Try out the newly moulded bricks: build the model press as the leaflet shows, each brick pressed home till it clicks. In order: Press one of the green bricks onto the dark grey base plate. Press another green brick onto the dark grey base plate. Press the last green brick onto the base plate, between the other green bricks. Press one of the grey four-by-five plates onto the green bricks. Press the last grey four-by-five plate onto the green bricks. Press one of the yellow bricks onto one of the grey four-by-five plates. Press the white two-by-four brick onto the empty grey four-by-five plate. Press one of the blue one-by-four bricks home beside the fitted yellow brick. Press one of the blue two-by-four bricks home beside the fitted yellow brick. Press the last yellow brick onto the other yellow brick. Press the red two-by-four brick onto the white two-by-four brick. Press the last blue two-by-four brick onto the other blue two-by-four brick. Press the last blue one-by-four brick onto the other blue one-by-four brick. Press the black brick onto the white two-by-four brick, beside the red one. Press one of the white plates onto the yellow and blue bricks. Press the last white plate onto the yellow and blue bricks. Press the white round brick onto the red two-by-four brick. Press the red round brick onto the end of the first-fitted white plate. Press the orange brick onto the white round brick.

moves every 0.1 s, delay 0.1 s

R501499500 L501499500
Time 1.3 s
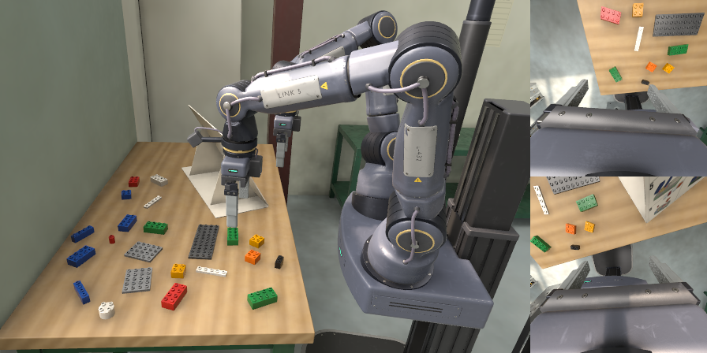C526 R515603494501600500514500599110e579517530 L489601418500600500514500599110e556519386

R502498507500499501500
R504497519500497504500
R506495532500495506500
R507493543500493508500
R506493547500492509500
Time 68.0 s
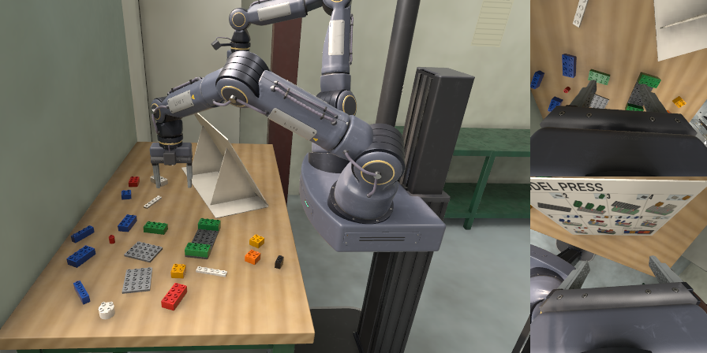C526 R479574576500600501446500584110e556496567 L437628492501600500600499509079e489538443

hold
L495508496500503500505
L489518492500506500503
L482528487500508500500
L478533484500510501504
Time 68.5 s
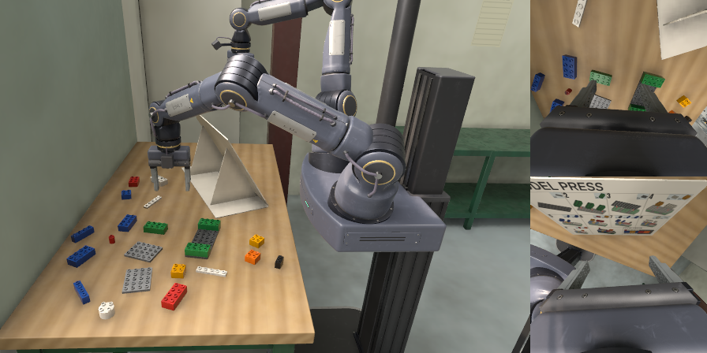C526 R480573576500600501446500584110e556496567 L435631491501600500600499505079e488541443

L477535483500511501500
L480532485501510501500
L484524489501507501500
L488518492500505501500
L494509496500503501500
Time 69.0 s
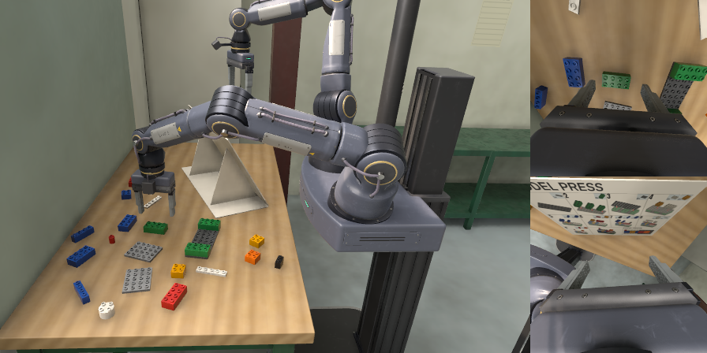C526 R479573576500600501446500584110e556496567 L424649483501600500599499487083e482559443

L499503498
hold
hold
hold
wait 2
L501499500
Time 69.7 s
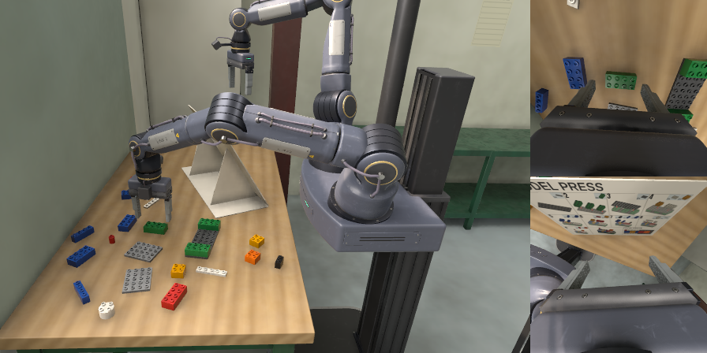C526 R479573576500600501446500584110e556496567 L423650482500600500599500486083e482559443

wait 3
L502506499
L503513498
L503517498
L502515498
L502512499500500500500
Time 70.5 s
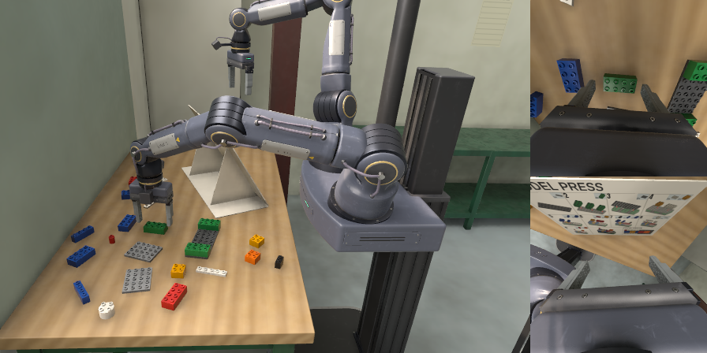C526 R479573576500600501446500584110e556496567 L423656482500600500599500486083e482563444

L502509499
hold
hold
L501499499500500500460
L501499499500500500460
L501500499500500500460
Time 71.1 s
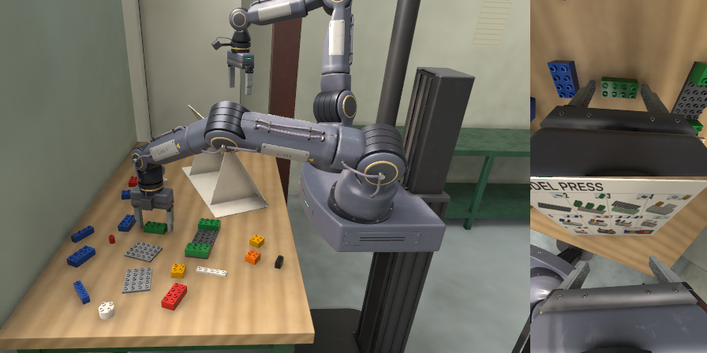C526 R479573576500600501446500584110e556496567 L424659482500600500599500486083e481564444

hold
hold
L501499500500500500460
L501499500500500500490
L501499499500500500490
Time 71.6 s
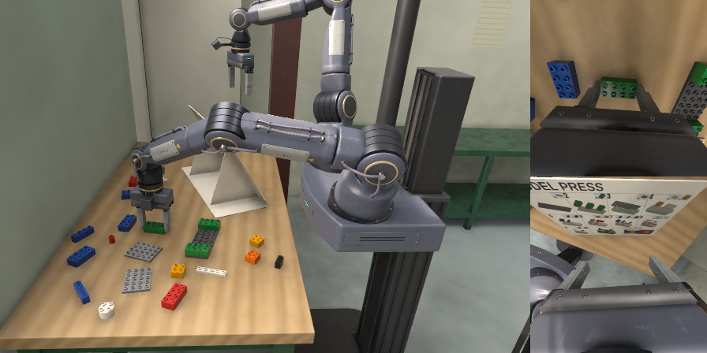C526 R479573576500600501446500584110e556496567 L424659482501600500599499486062e481565444

L501499499500500500490
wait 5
L501489499
L501479498
L506477497
L515483496
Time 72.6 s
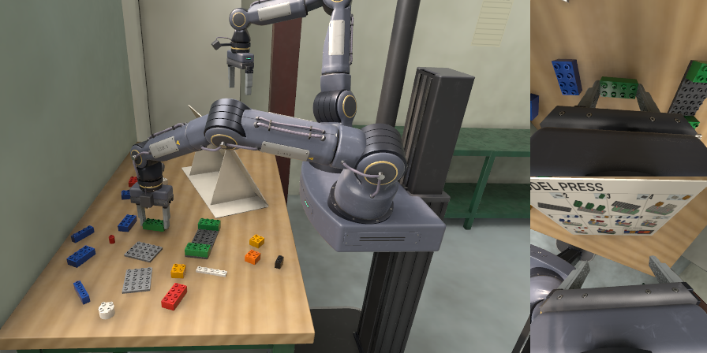C526 R479573576500600501446500584110e556496567 L424655482500600500599500486062e482562443

L528487491
L539489487500499500500
L543494485e510469476
L541498485
L540501486500499499500
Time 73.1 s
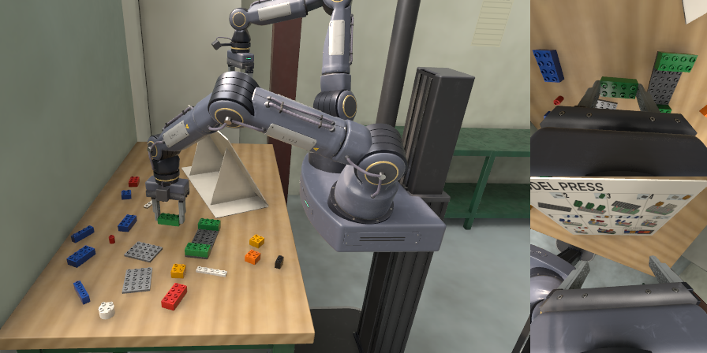C526 R480573576500600501446500584110e556496567 L438649478500600500599500487062e486546434

L539503486
L535506488
L529508489500499500500
L523508492
L519507494
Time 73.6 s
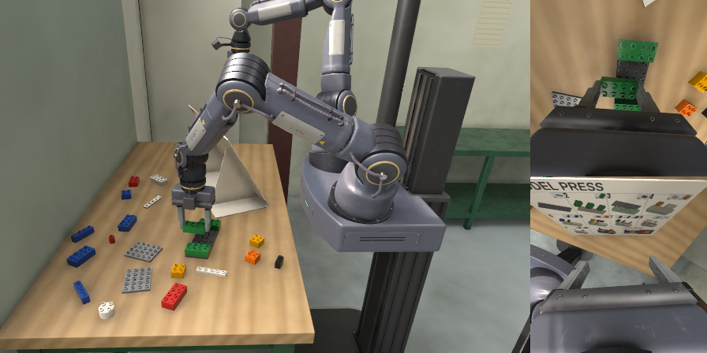C526 R480573576500600501446500584110e556496567 L457652472500600500599500488062e490537429

L511503497
hold
hold
hold
L501503500
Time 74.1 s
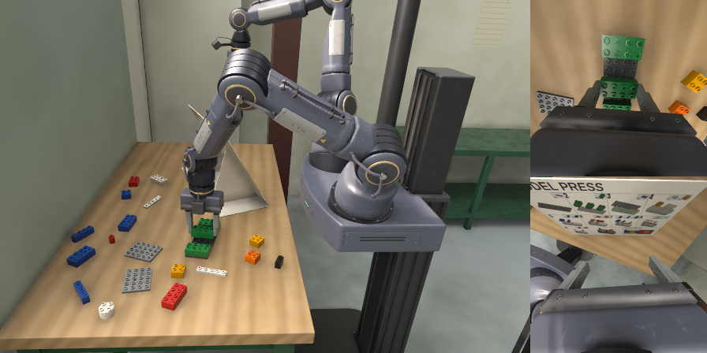C526 R479573576500600501446500584110e556496567 L461653471500600500599500488062e491536429

L502505501
L502505501
L501503501
L501502500
hold
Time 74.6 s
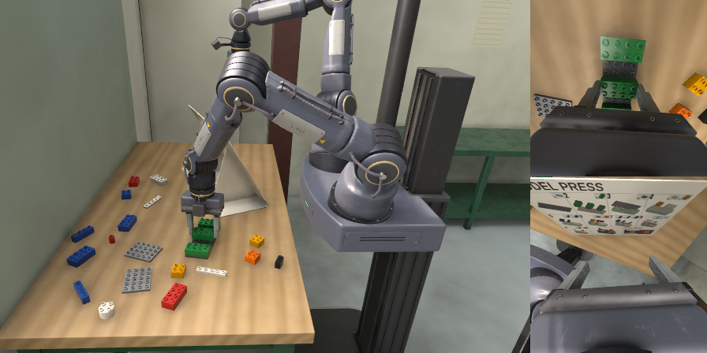C526 R479573576500600501446500584110e556496567 L462656471500600500599500488062e490537430

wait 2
L501499499500499500500
L501500499
hold
L501501499
hold
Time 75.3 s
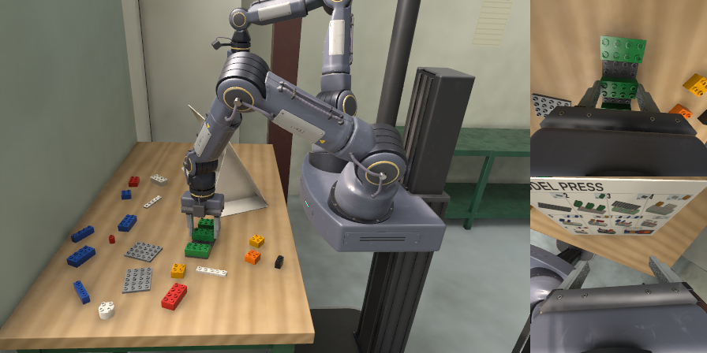C526 R479573576500600501446500584110e556496567 L462656471500600500599500489062e490537430

hold
L501500499
hold
L501501499
hold
L501501499
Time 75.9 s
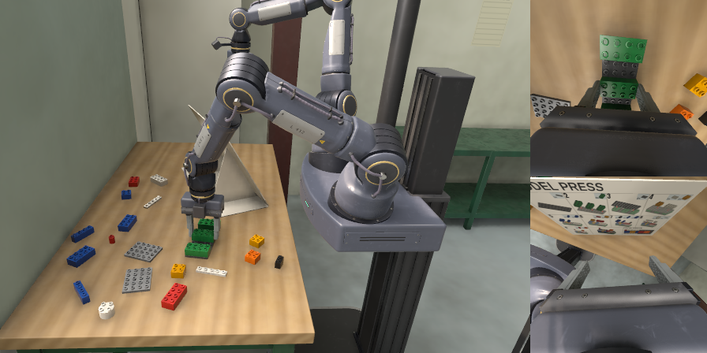C526 R479573576500600501446500584110e556496567 L462657471500600500599500489062e490538430

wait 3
L501502499
L501505499
L501507499
L501510498
L501511498
L501510498
L501510498
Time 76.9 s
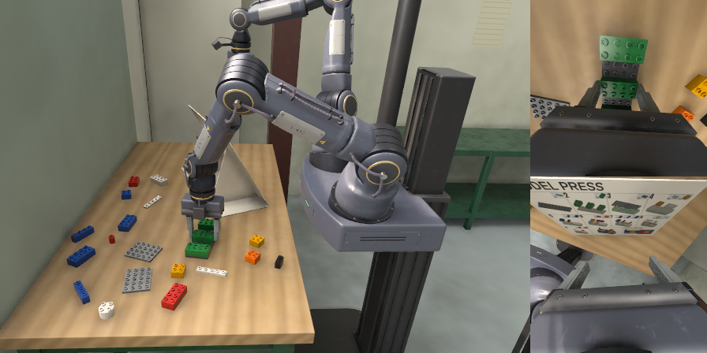C526 R480573576500600501446500584110e555495566 L462658471500600500599500489062e489538430

L501511498
hold
L501512498
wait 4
L501499499
L501499498500500500514
L501499499500500500512
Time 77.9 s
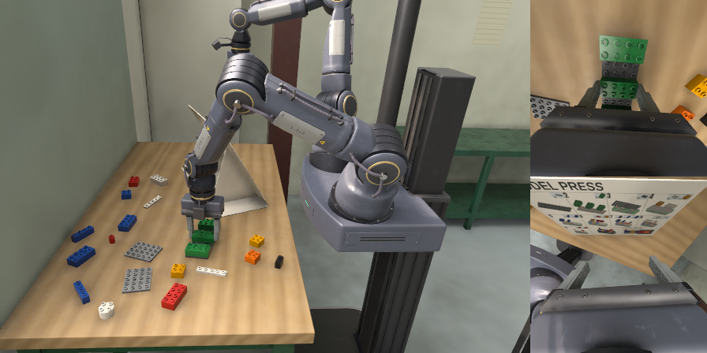C526 R479574576500600501446500584110e555496567 L462657471500600500599500489062e490538430

hold
hold
hold
hold
L501498500
L501493500
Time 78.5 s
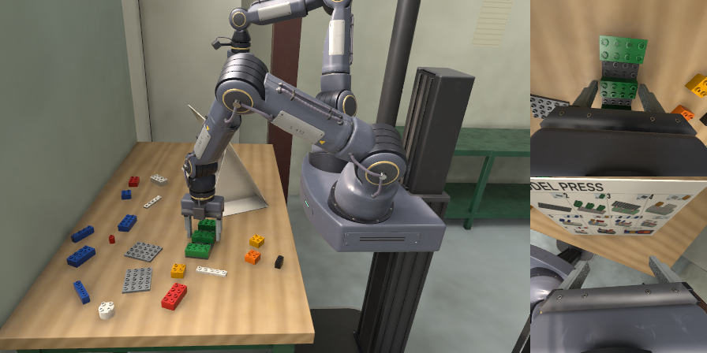C526 R479573576500600501446500584110e556496567 L462658470500600500599500489074e490538430

L500487500
L500481500
L501479500
L501485499
hold
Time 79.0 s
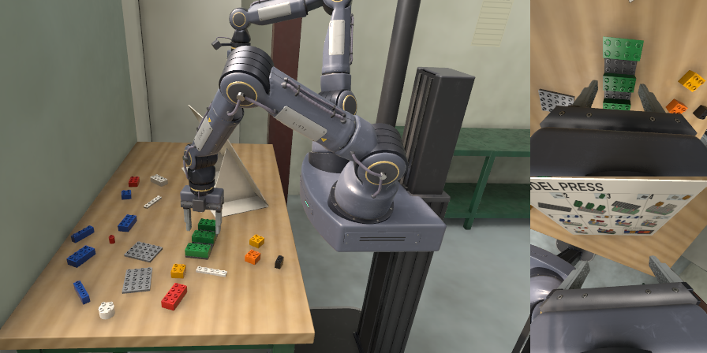C526 R480573576500600501446500584110e556496567 L462650471500600500599500489074e493533428

hold
hold
hold
L495496493500498500500
L489493485500497500504
L482492475501495501500
